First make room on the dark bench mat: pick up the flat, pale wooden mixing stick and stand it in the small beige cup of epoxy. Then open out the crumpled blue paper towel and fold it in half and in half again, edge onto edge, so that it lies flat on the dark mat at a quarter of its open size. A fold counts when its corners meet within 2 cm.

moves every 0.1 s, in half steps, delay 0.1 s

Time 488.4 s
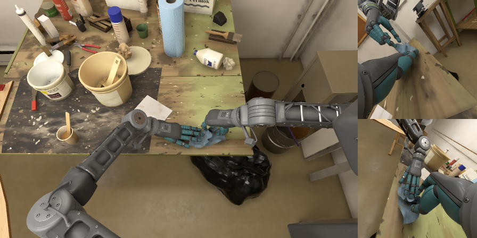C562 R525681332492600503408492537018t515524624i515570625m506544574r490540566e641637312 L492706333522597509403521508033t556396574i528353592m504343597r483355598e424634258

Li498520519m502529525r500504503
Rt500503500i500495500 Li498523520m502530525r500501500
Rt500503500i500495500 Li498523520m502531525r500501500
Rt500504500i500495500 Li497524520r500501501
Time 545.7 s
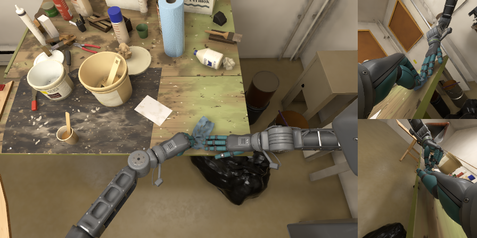C562 R542705320483598512403481514030t556604574i527644597m505655600r482645597e661642299 L508691323558574534436567463000t512459624i516446625m506455563r490457556e422648224

Rm501469524
Rr500499501 L500498497
hold
L502498496
L500500497
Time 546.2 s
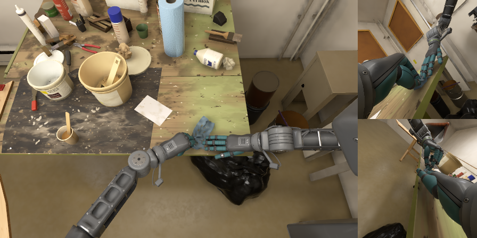C562 R542705320482598512403481514030t556604574i526644597m504655600r482645598e661642299 L508691322558574534436567463000t512458624i516446625m506455563r490457556e422648224

hold
hold
Ri501499501
hold
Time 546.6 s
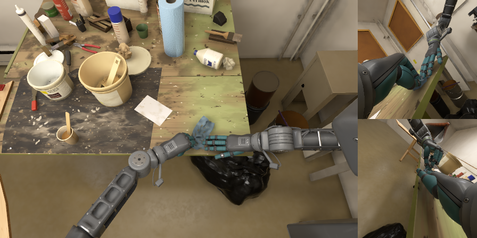C562 R542705320482598512403481514030t556604574i526643597m504655600r482645598e661642299 L508691322558574534436567463000t512459624i517448625m506455563r490457556e422648224

hold
hold
Rr501500500
Li503517492
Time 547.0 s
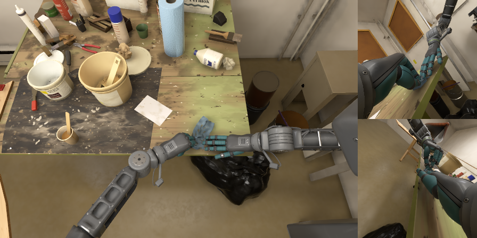C562 R542705320482598512403481514030t556604574i527643597m504655600r482645598e661642299 L508691322558574534436567463000t512459624i517448624m506455563r490457556e423649224

hold
hold
hold
Rr499500500
hold
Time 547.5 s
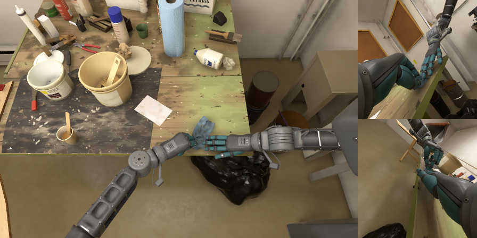C562 R542705320482598512403481514030t556604574i527643597m504655600r483645598e661642299 L508691322558574534436567463000t513458623i519449625m506455563r490457556e423648224

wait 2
R508518497
R503508498e480488520
R497496500
R494486502i500501500
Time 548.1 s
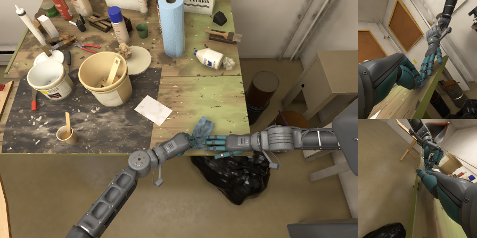C562 R542704320483598512403482514029t556604574i527643598m504653602r482645597e661642300 L508691322558574534436567463000t513458623i519449625m506455563r490457556e423648224

R493482501m501475519
R493478501m500479515
R493482501i500500499m499485510
R488488501i500501499
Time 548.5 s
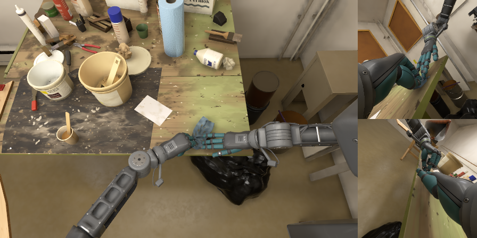C562 R540699320487598511402485515022t556604574i527644597m506639616r482645597e658639303 L508691322558574534436567463000t513458623i519449625m506455563r490457556e422648224

R488502501i500500499m498495503
R491516502m498501500
R503528500m498504498
R510538497m499506496
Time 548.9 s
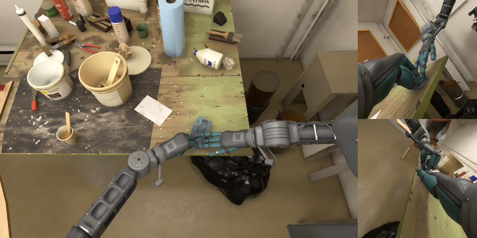C562 R538698321488599511402486515019t556604574i527643597m505634619r482645597e656639304 L508691322558574534436567463000t513458623i519449625m506455563r490457556e422648224

R515544496m500506495
R516546495m501504496
R516544495m503502498
R515540496m503498502
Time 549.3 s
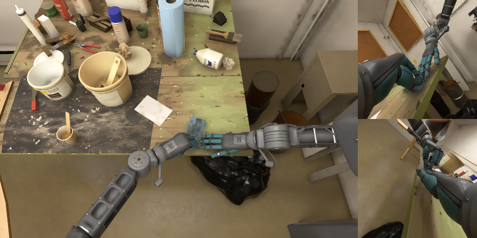C562 R540704320486598512402484515029t555604574i527643596m502653602r482645597e658642302 L508691322558574534436567463000t513458623i519449625m506455563r490457556e422648224

R509532495m504494507
Ri499497504m505492510
Ri499496506m505489513
Ri499495507m506488515
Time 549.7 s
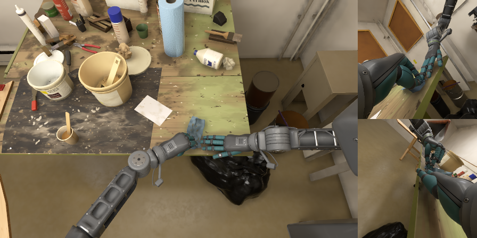C562 R541707320484598512403482515034t555604574i527647591m502659594r482647595e659643300 L508691322558574534436567463000t513458623i519449625m506455563r490457556e422648224

Ri499494508m506486516r501497504
Ri499493508m506485517 L499500498497500502500t504484494i500515494m500500501r500500501
Ri499493509m507484518r501497504 L499500498495500506500t503492497i499507497m500501505r500502504
Ri499493508m507483518r500498502 L499500498493500511500t503504500i498496500m500502508r500502508
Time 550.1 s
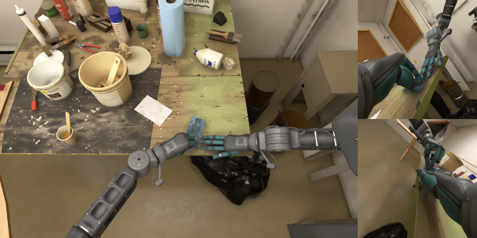C562 R541706320483598512403482515033t555604574i527646593m502658596r482646597e659643300 L508691322557575533435566462000t512458624i519449625m506455563r490457556e421647225

Ri499494507m507482518 L499502496491500515500t503507501i498492501m500500506r500500507
Rm507482518 L498502494491500517500t504511501i497489501m500500506r500501506
Ri499494507m507482518r500498502 L498500494491500517500i497491501m500500505
Ri499493508m507482518 L496500495491500517500t500508500i498494500m500500503
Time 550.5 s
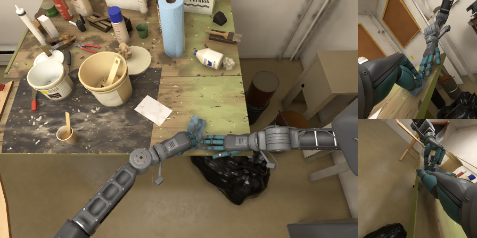C562 R541706321483598512403481515032t555604574i527645595m503657598r483645598e659643300 L507691322549582529429557459001t515465624i516440626m506456572r490459565e418639229

Rm507481519 L495500494489500519500t499508501
Rm507480519 L495500494488500520500t500511501i500496500
Ri498493507m507479520 L495500494486500521500t499512501
Ri498493507 L496500495484500522500t500515501i500494500
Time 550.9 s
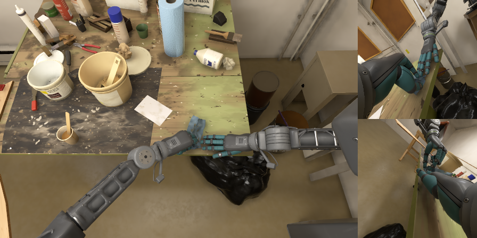C562 R540706321482598512403481515031t555604574i528645596m504656598r483644598e659643300 L506691321537590522422544455009t515470623i515435626m507456574r490460566e416633233

Ri498493508m507478520 L496500495486500524500t500514501
R509526493i497492508 L498500494486500524500t500515501i500495500
Rm507477520r499500500 L498500494486500524500t499512501
Rm507477521r500501499 L498498497484498525500t499512500i500496500
